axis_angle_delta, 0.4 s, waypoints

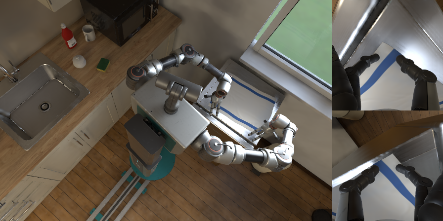R 596 -478 25, 0 0 -100, -96 29 0, 32, tips 0 -26 145, 23 103 129, 0 24 147, -23 103 129. L 503 -83 25, 0 -1 -100, 72 69 0, 32, tips 0 26 145, 23 -99 132, 0 -23 146, -23 -99 132. Base. Camera -297 -183 1454, 33 19 -93, 70 -71 10

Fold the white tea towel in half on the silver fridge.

right position: 0.0 0.0 -0.6; rotation: 0.14 -0.98 -0.14 0.1; gripper: 3.1; thumb: 0.0 0.0 0.0; index: 0.0 0.0 0.0; middle: 0.0 0.0 0.0; ring: 0.0 0.0 0.0
left position: 0.0 -0.1 -0.7; rotation: -0.40 -0.90 -0.19 0.1; gripper: 3.2; thumb: 0.0 -0.1 -0.1; index: 0.0 -0.4 -0.4; middle: 0.0 0.0 0.0; ring: 0.0 -0.4 -0.4
base: 0.0 0.0 0.0
